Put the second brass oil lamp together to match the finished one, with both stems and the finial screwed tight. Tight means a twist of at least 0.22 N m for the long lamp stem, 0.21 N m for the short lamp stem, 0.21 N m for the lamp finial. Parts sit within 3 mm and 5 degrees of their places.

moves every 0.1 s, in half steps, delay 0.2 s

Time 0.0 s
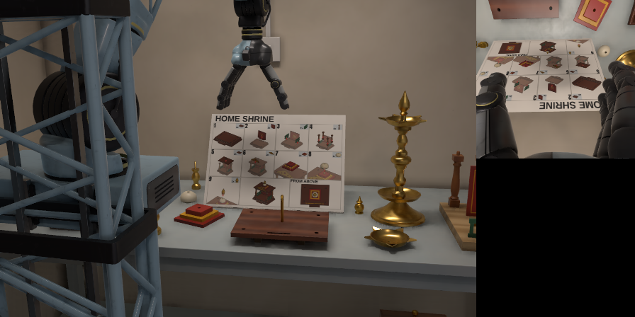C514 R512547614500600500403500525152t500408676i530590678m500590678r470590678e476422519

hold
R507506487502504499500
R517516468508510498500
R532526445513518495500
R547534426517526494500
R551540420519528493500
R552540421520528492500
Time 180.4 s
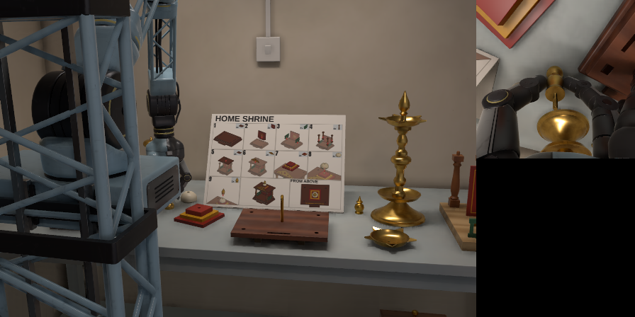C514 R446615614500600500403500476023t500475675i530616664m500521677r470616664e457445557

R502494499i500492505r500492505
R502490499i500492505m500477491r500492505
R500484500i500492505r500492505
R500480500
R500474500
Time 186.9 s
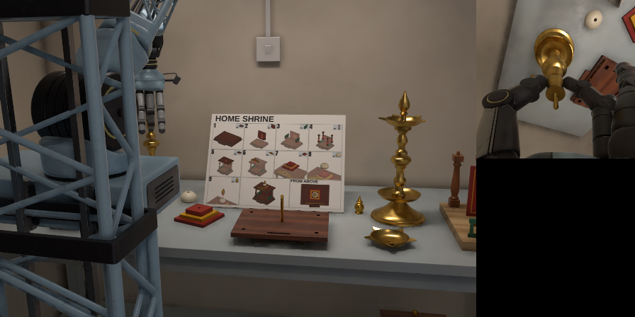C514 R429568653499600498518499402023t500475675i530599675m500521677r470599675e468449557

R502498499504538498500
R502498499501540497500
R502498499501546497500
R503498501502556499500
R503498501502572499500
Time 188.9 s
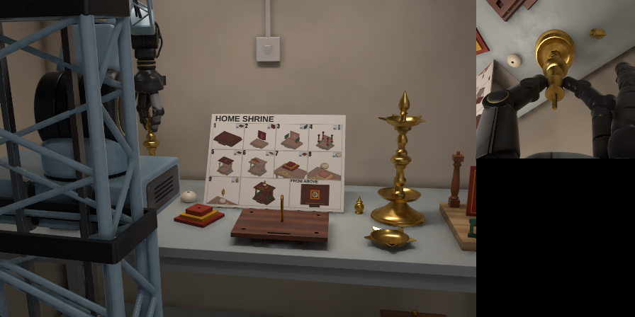C514 R428568653500600500452500588023t500475676i530599675m500521677r470599675e434440554

R503498501500598500500
R503498501499598498500
R503498501500600500500
R503498501500600500500
R503500501500600500500
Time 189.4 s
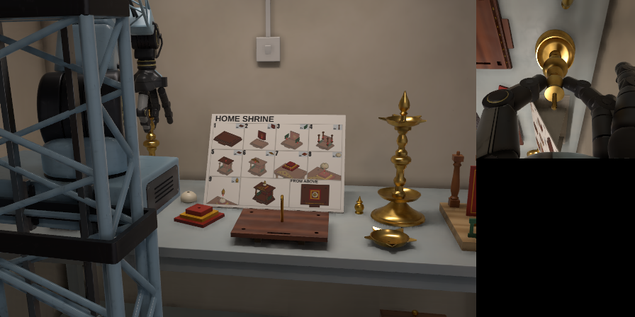C514 R428568653500600500539500592023t500474676i530599675m500520677r470599675e425440554

R503500501499598498500
R502498499499598498500e451510501
R502498499500600500500
R502498499500600500500
R502498499500600500500
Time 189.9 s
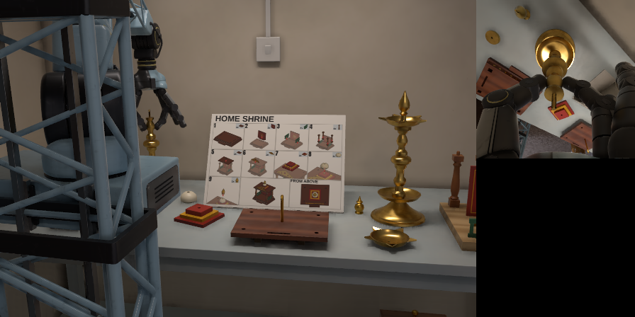C514 R428568654500600500597500526023t500474676i530599675m500520677r470599675e414442554

R502498499500600500500
R502498499500598500500
R502498499499596498500
R500498500499594498500
R500498500500594500500
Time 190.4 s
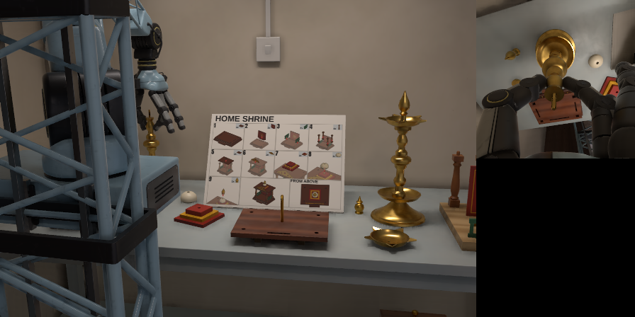C514 R429568653499600500580501440023t500474676i530599675m500520677r470599675e403446554

R500498500500592500500
R501498502500578500500
R501498502500560500500
R503498501500534500500
hold
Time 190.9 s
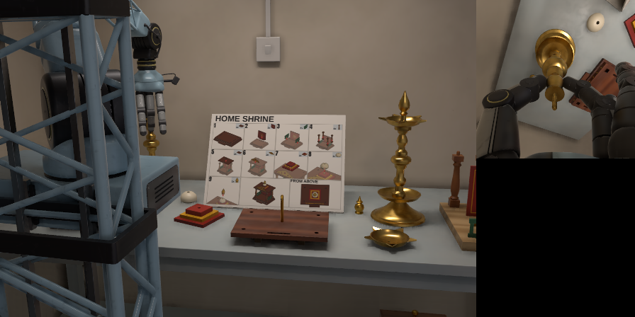C514 R429568653500600500515500401023t500475676i530599675m500521678r470599675e395450554

hold
Rt500513495
R503500501t500506498m500489496
Rt500499500m500499500
Rm500501500
Rt500499500
Rt500499500
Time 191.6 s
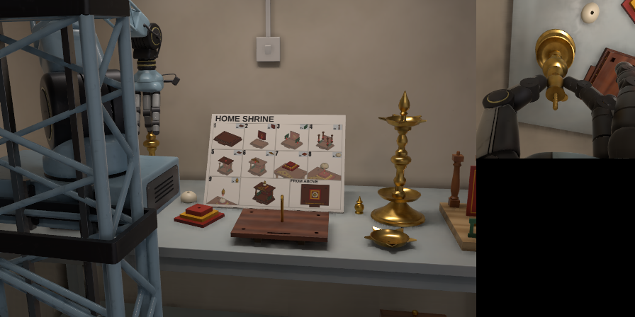C514 R429568653500600500505500400026t500474676i530599675m500523678r470599675e395450554

Rt500498500m500500499
Rt500495500i500503498m500505499r500503498
Rt500492500i500514491m500510500r500514491
Rt500494500i500515490r500519487
Ri500516489m500504500r500516489
Ri500513490r500512491
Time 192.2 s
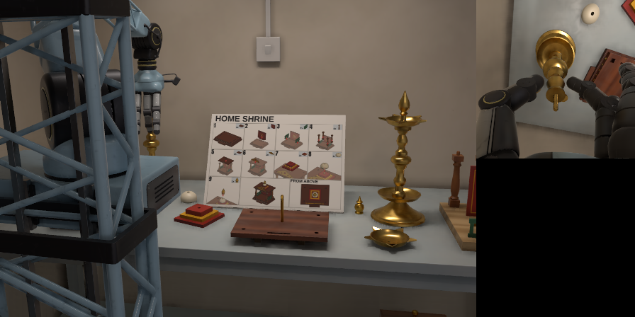C514 R429568653500600500505500400042t500467676i530610668m500532678r470611668e395450554

Ri500510492r500508494
Rr500505496
hold
R500500500500486500500r500501499
R499500498500464500500i500501499
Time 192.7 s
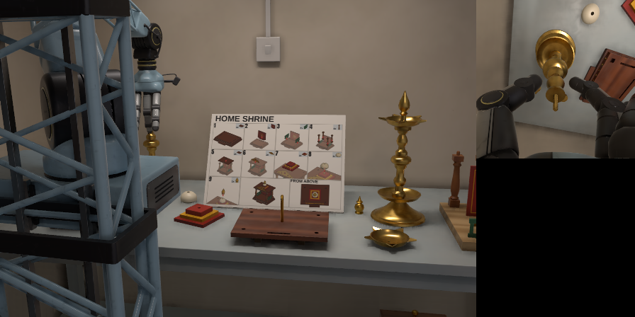C514 R429568653500600500505500400043t500466676i530624658m500532678r470624657e395450554

R500498500500438500500
R500498500500418500500e526484498
R500498500500408500500r500502498
R499500498500404500500
R502500499500402500500
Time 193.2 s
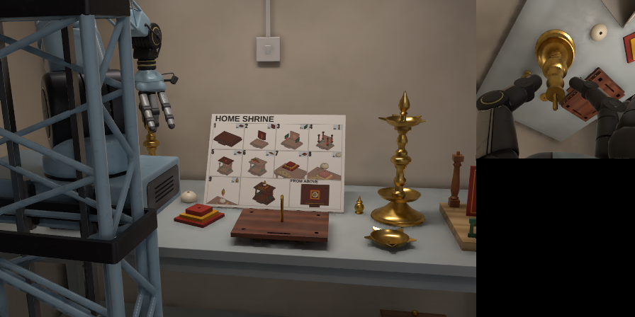C514 R429568654500600500559500419044t500466676i530624657m500532678r470623659e400447554

R502498499501402502500r500503497
R500498500501402502500
R500498500500402500500
R500498500500400500500
R500498500500402500500
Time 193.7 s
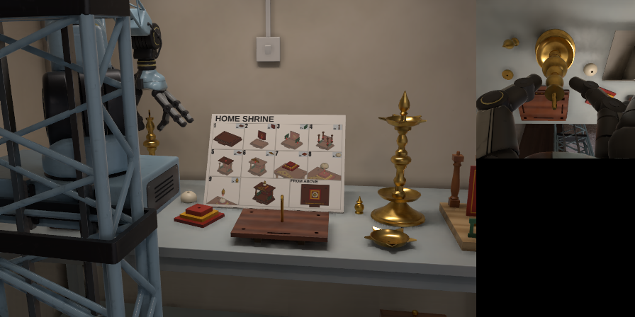C514 R428568653500600500600500495044t500466676i530624657m500532678r470622659e411443553

R502500499500402500500
R502500499500402500500
R502500499498402501500
R502500499498402501500
R500500500501402502500
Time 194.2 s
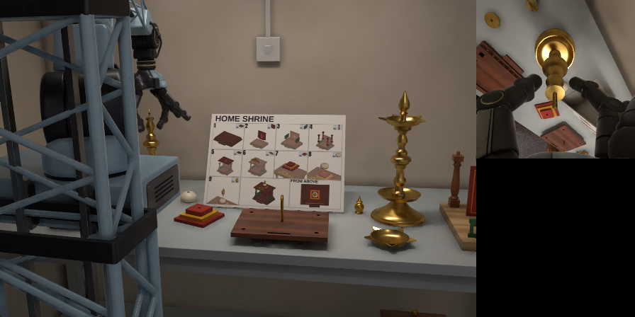C514 R428568653501600500566500575044t500466676i530625657m500532678r470622659e422440554

R500498500501402502500
R502498499500402500500e534500500
R500500500500402500500
R498500501500402500500
R502498499500402500500
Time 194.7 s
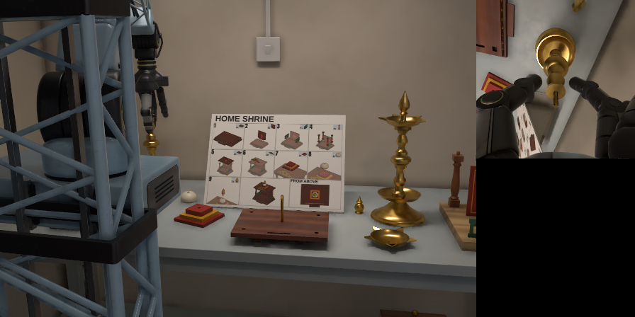C514 R428568653500600500482500598044t500466676i530625657m500532678r470622659e432440554

R502500499498402501500
R499502498498402501500
R498500501500402500500
R500500500500402500500
R500500500500402500500
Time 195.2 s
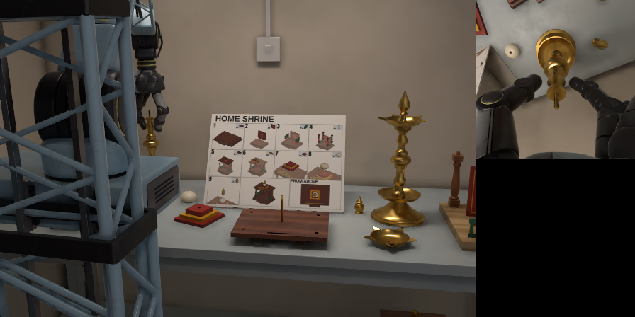C514 R429568653500600500412500547044t500466676i530625657m500532678r470622659e442440554

R500502500500402500500
R501498502500402500500
R503498501500402500500
R502498499500402500500
R502500499498402501500
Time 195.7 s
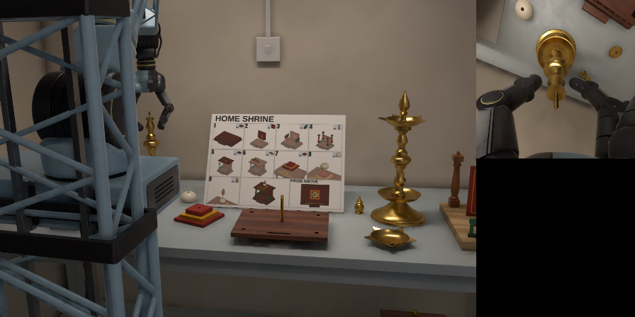C514 R429568653501600500408501461044t500466676i530625657m500532678r470622659e453443555

R500500500498402501500
R500502500501402502500
R498500501501402502500
R500498500500406500500
R498500501500418500500
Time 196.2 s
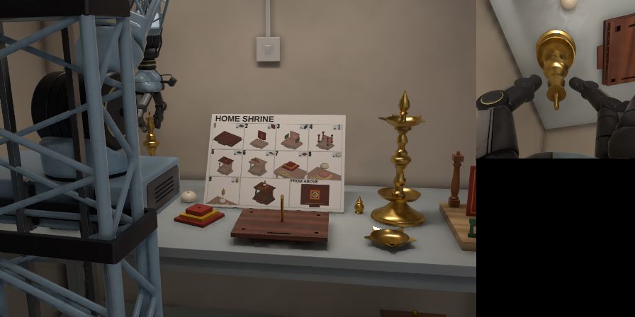C514 R429568653500600500474500404044t500466676i530625657m500532678r470622659e463446556

R499502498500434500500
R499500498500460500500
hold
hold
hold
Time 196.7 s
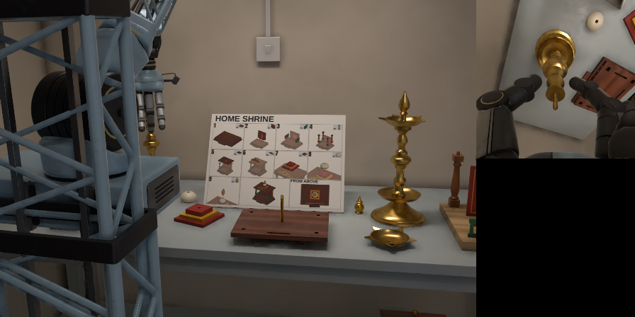C514 R429568654500600500523500403044t500466676i530625657m500532678r470622659e469449557

R500500500t500501500r500502498
Rt500505500m500496500
hold
Rt500505500m500496500
Rt500505500m500496500
Rt500505500m500496500
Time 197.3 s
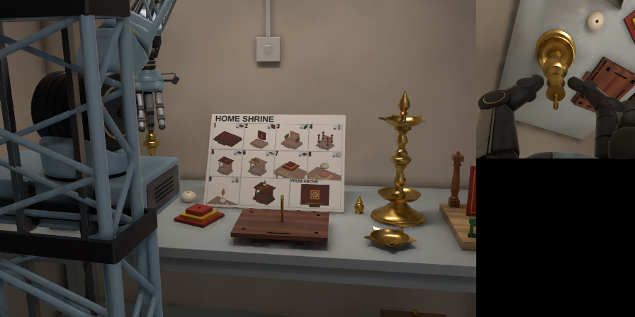C514 R429568654500600500522500402035t500470676i530625657m500529678r470621660e469449557

Rt500505500m500496500
Rt500505500m500496500
Rt500499500m500496500
Rt500502499m500498499
Rt500506498i500496503m500493498r500501499
Rt500510497i500493506m500488496r500497502
Rt500511497i500492506m500487496r500493505
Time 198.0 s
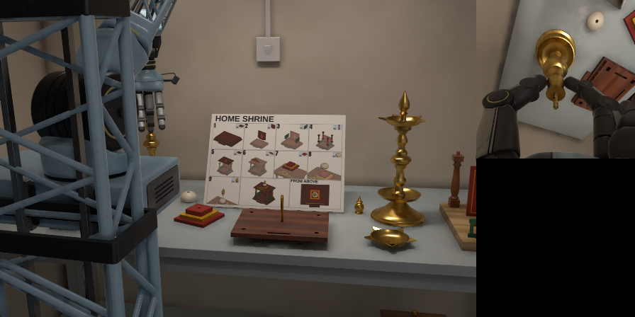C514 R429568654500600500522500402026t500474676i530623658m500524678r470621660e469449557

Ri500492506m500487496r500493506
Ri500492506r500496503
Ri500492505r500498501
Ri500492505r500498501
Ri500492505r500497502
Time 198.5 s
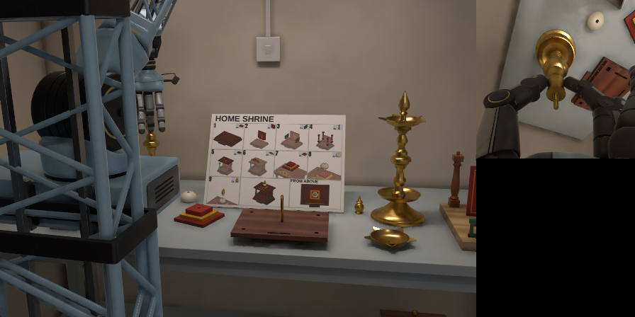C514 R429568654500600500522500402024t500475676i530611667m500523678r470610669e469449557

Ri500492504r500495503
Ri500492504r500495503
Ri500493504
R500500500500518500500r500497502
R500500500500542500500i500495503r500497501
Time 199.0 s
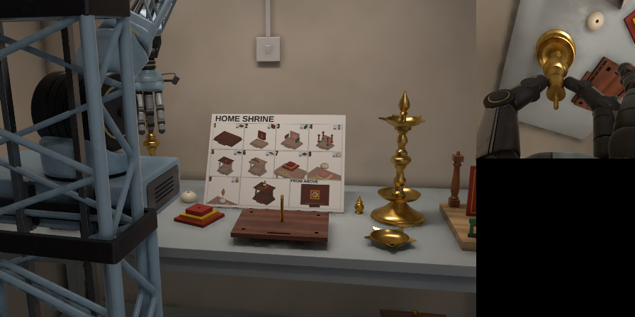C514 R429568654500600500522500402024t500475676i530599674m500523678r470604672e469449557

R500500500500566500500
R499500498500584500500
R500500500500594500500m500486496r500496502
R500500500500598500500
R500500500500598500500r500495502
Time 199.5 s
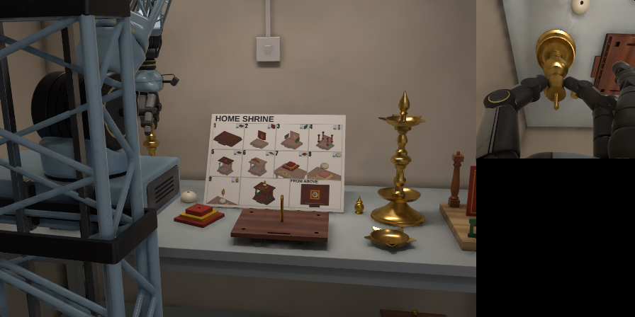C514 R429568653500600500462500407024t500476676i530595676m500523678r470600674e462446556

R500502500500598500500e452482498
R500500500500598500500
R498500501499600498500
R501502502499600498500
R501502502500598500500
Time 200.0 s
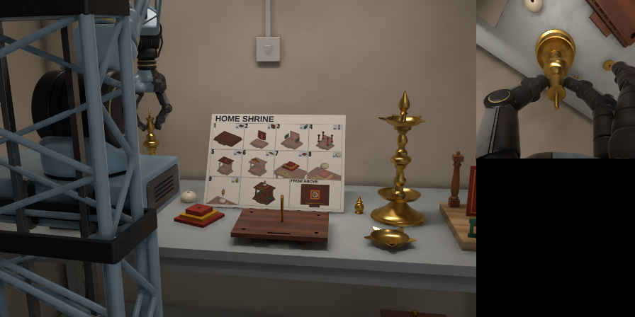C514 R429568653500600500404500472024t500476676i530595676m500523678r470595676e451442555

R501500502502598499500
R501502502502598499500
R501502502499598498500
R501500502500598500500
R501500502500600500500
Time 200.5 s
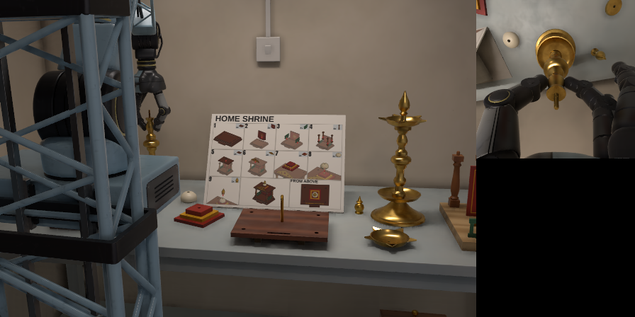C514 R429568653500600500418500557024t500476676i530595676m500523678r470595676e440440554

R501500502500600500500
R501502502499598498500
R503502501499598498500
R503502501500598500500
R503502501500598500500
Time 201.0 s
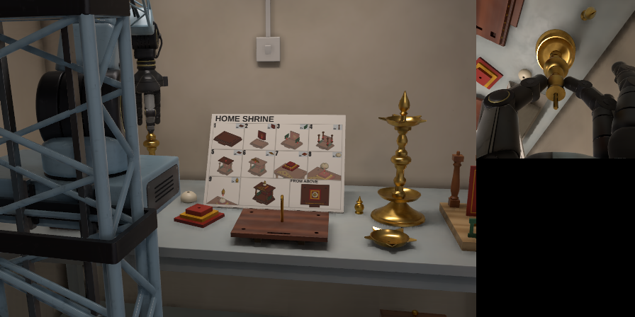C514 R428568653500600500494500600024t500475676i530595676m500523678r470595676e430440554

R503502501500598500500
R503502501499600498500
R503500501500600500500
R503500501500598500500
R502502499500598500500
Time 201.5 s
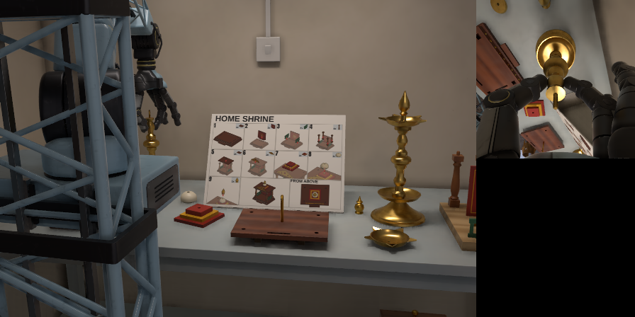C514 R428568653500600500575500567024t500475676i530595676m500522678r470595676e420441554

R502502499499598498500
R502502499499600498500
R502502499500600500500
R502500499500598500500
R502500499500598500500e454520502
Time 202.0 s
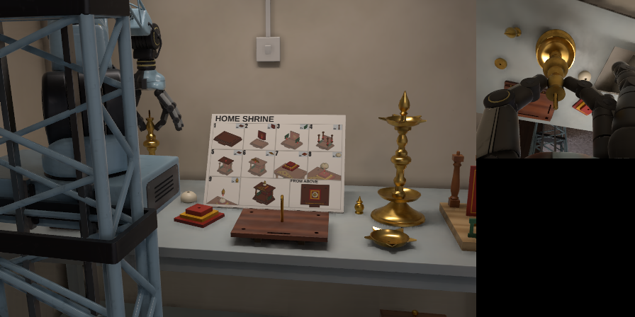C514 R428568654500600500599500483024t500475676i530595676m500522678r470595676e410443554

R500502500499598498500
R500502500499598498500
R500502500500596500500
R500502500500592500500
R502502499500580500500
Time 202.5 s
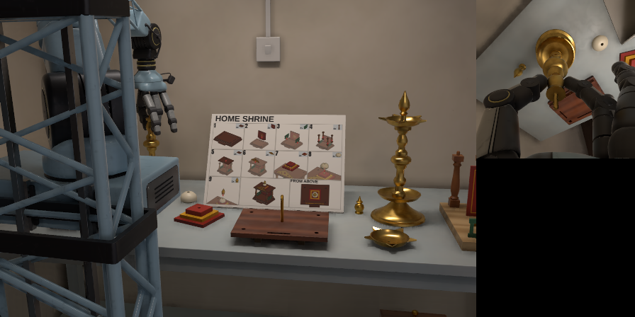C514 R428568654500600500549500413024t500475676i530595676m500523678r470595676e399448554

R502502499500562500500
R502502499500534500500
R500502500499512498500
hold
R500502500
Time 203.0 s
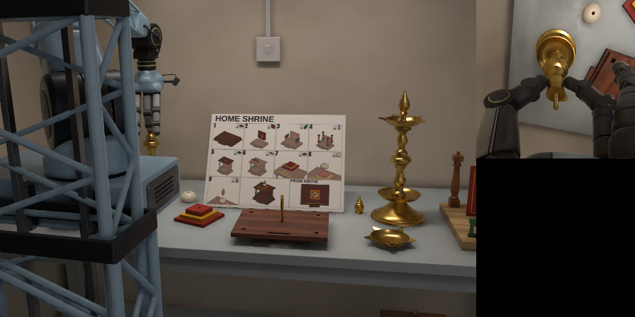C514 R429569654500600500505500400024t500475676i530595676m500523678r470595676e394451554

Rt500508498m500490497r500499500
Rt500503499m500496499r500499500
Rt500499500m500501500r500501500
Rr500501500
Rt500499500
Rt500499500m500501500
Rt500497500m500503500
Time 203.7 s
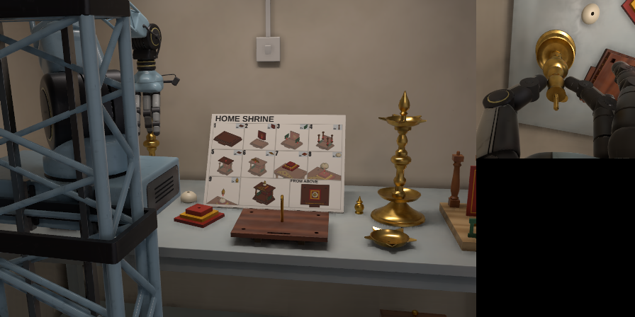C514 R429569654500600500505500400027t500474676i530595676m500524678r470596676e394451554

Rt500492500i500510495m500507500r500509495
Rt500492500i500519490m500507500r500517491
Ri500520488r500517490
Ri500515490m500502500r500516489
Rt500499500i500510492r500513490
Ri500508493r500510492
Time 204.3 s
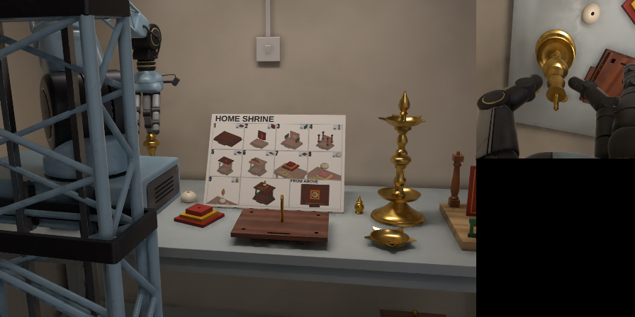C514 R429569654500600500505500400043t500466676i530613666m500532678r470612667e394451554

Ri500505496
R500500500501496502500i500503497
R502500499501478502500i500505496
R502498499500454500500r500501499
R502498499500430500500
